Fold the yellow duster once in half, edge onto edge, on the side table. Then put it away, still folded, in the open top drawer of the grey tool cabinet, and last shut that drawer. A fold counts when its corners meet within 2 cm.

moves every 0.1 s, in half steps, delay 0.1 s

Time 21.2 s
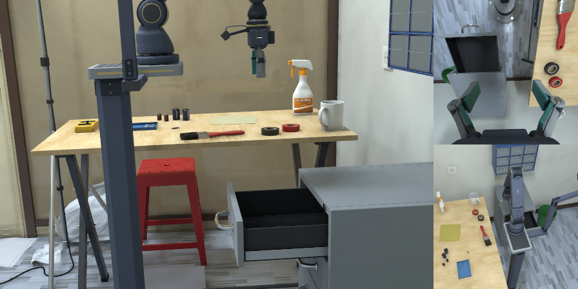C514 R530541618500600500494500600096e490421616

hold
R495502514
R490508532
R483514554500502500500
R478516574500504500500
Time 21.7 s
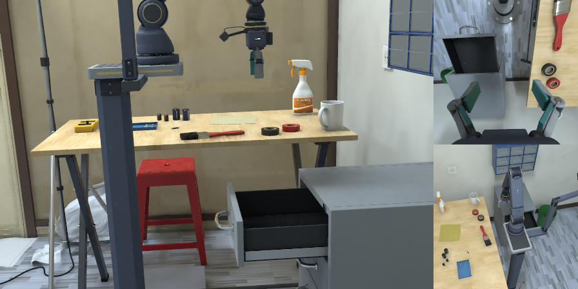C514 R528542623500600500494500600096e490421618

R474520588
R473522594500502500500
R472522596502504499500
R472520596502504499500
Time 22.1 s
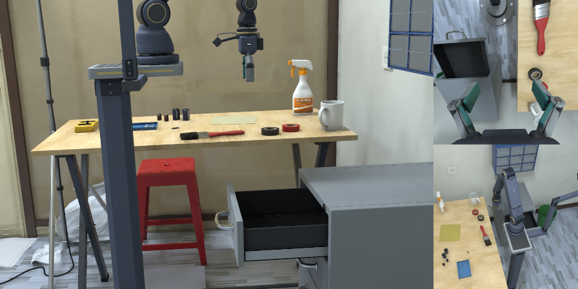C514 R523547642500600499496501600096e492423628

R471520595502504499500
R472522596
R472522596502504501500
R472522596
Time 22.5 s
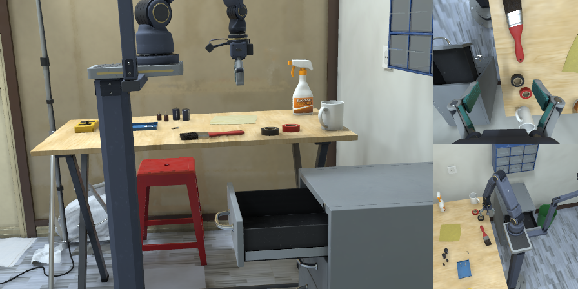C514 R516552664501600499499501600096e491427643

R472522596502504499500
R472520596
R471520595501502502500
R471522595501504502500e489534553
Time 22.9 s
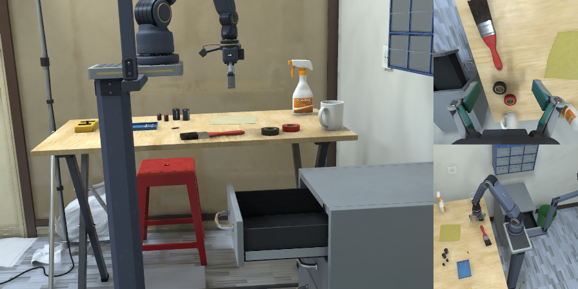C514 R510556685500600499502501600096e488433657

R472522596e498536546
R472522596502502499500e504538540
R472522596502504499500e508542537
R473522594e510546537
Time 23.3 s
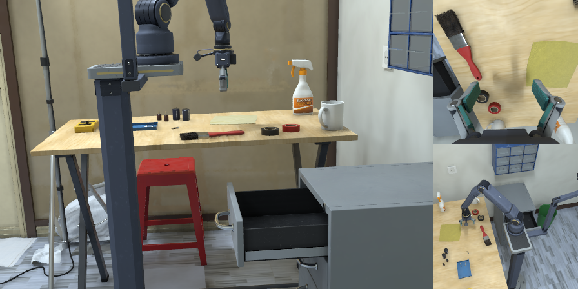C514 R504561706500600499504501600096e487441668

R473520594502502499500e512550536
R472520596502504499500e512556536
R473520592e513562534
R475520585502502499500e515564531
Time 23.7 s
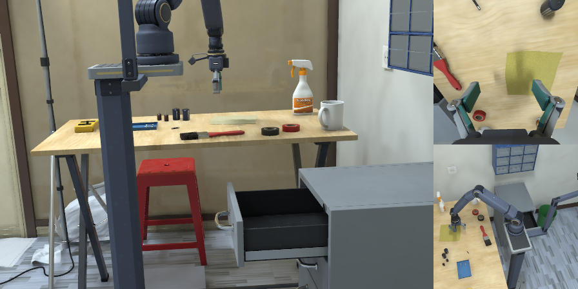C514 R498566727500600499507501600096e489453677

R480518572502502499500e511558526
R485512554502502501500e507546519
R492506531e505528509
Re502510501
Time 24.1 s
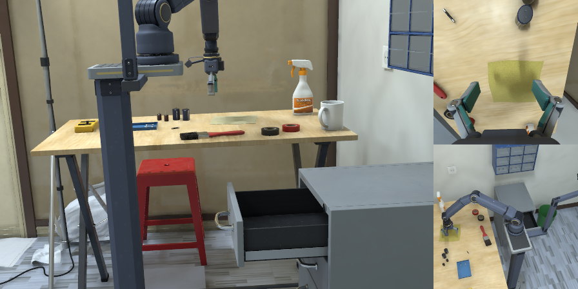C514 R494569742500600499509501600096e491466683

R501502502502500499500
hold
R500500500500500500488
R507504494
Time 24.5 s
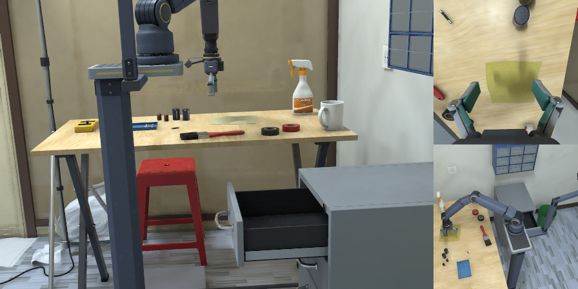C514 R494570742500600500509500600096e491467683

R519514485500500500466e526506489
R534524472e539510483
R546532463500500500460
R553538457500500500460
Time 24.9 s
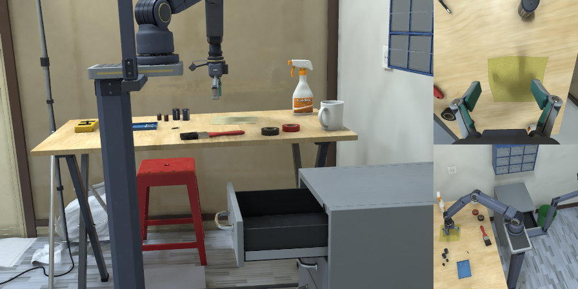C514 R499573738500600500509500600089e496468681

R558542454500502500460
R551548459500502500460
R536554472500500500460
R519552485500500500467
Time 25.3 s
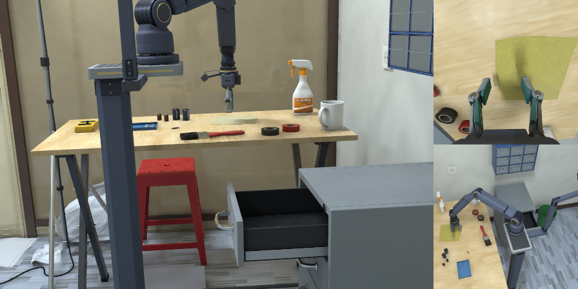C514 R510584729500600500510500600054e503472677

R507542494
R502526499
hold
hold
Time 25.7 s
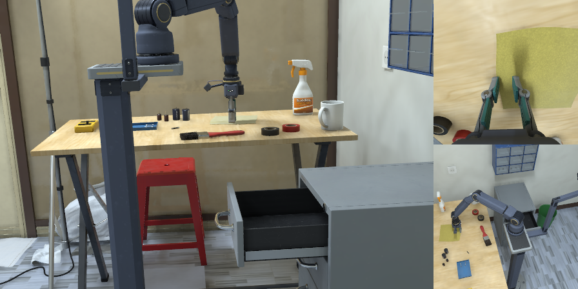C514 R512592727499600500510500600026e505479678

hold
R500502500
R500506500
R500508500
R500508500
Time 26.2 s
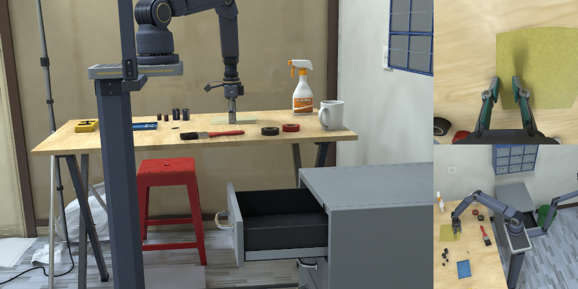C514 R512592727500600500510500600026e505479678

R500508500
R500500500
hold
hold
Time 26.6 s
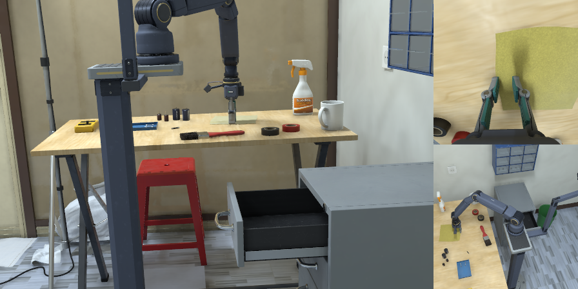C514 R512593727500600500510500600026e505480679

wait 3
R500502500
R500504500499500498490
R501504502499500498490
R501504504500500500490
R501504504
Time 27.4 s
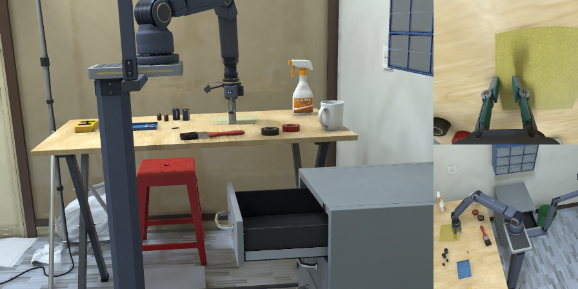C514 R512593728500600500510500600026e504480679

R499504504
R499506504500500500490
R499506504500500500492
R499506504502500499492
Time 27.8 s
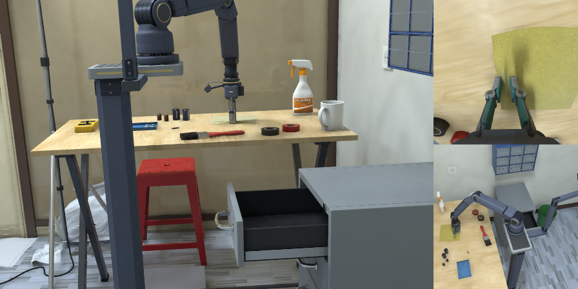C514 R512593729500600500510500600016e504480679

R499506504502500499492
hold
R500506500500500500494
R500506500
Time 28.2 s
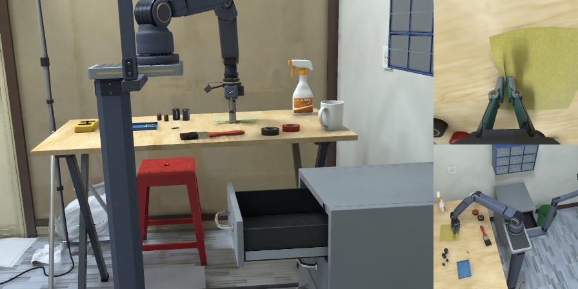C514 R512593729500600500510500600005e504481679

hold
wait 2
R500494506
R500484515
R502480522
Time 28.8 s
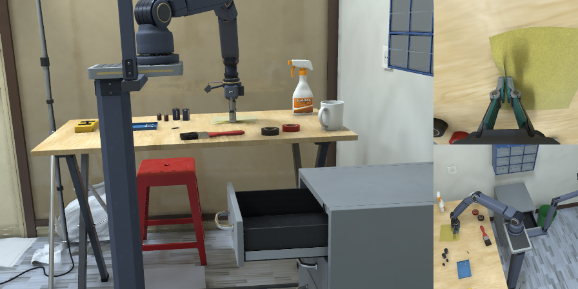C514 R512592730500600500510500600002e504481679

R503482528
R503488534
R502492539
R503494541
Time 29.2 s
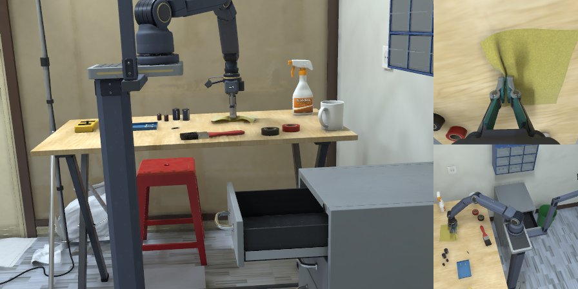C514 R513589736500600500510500600002e502482681

R504494547
R504496547
R504496547502498499500
R506498546506500498500
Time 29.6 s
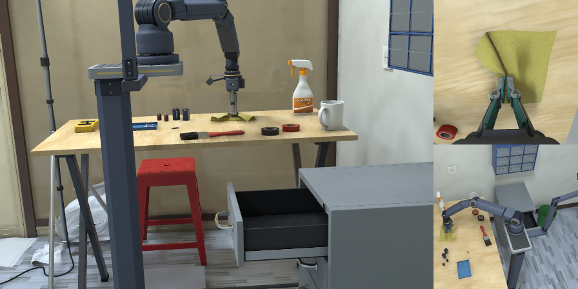C514 R514587746500600500510500600002e499490684

R506500544510500499500
R504500538514500498500
R502502532516500498500
R503502528516500498500
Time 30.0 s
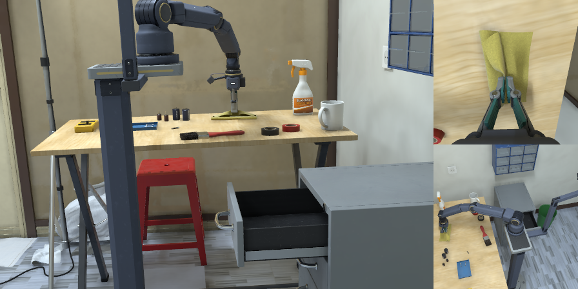C514 R515587755501600506510494599002e495499687

R502502524512500499500
R502500514508500500500
hold
hold
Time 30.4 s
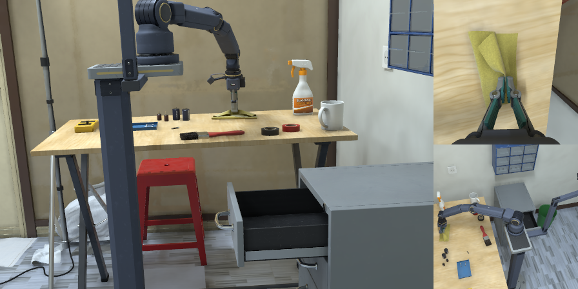C514 R515587760502599515509485598002e495499686

hold
hold
R500500500500500500506
hold
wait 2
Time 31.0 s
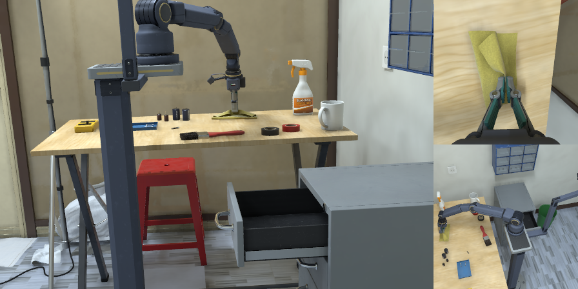C514 R515587760502599516509484598003e495499686

R500500506502500499500
R503500518508500498500
R500494523512500499500
R497488521510500499500
